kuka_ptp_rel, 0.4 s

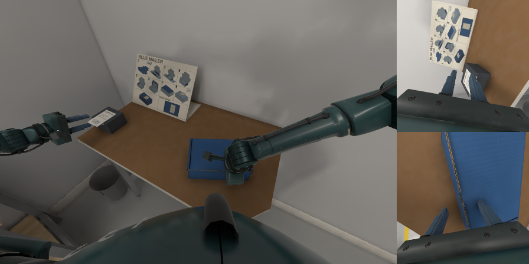R joints 97 20 -128 115 58 -57 13, 402 -72 73, 31 3 -95, 95 8 31, 70. L joints 86 81 -124 73 -149 -34 144, 528 528 162, 87 -36 -34, -32 13 -94, 30. Torso joints 497. Base. Camera 109 8 577, 70 7 -71, 10 -99 0

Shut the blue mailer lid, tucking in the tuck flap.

R: PTP_REL {A1 5.89, A2 6.60, A3 1.93, A4 3.01, A5 9.18, A6 -0.60, A7 -9.46}
R: GRIP(30.0)
L: PTP_REL {A1 0.84, A2 0.33, A3 -0.12, A4 0.31, A5 -1.12, A6 0.30, A7 1.00}
SET_torso({t1 -3.7})
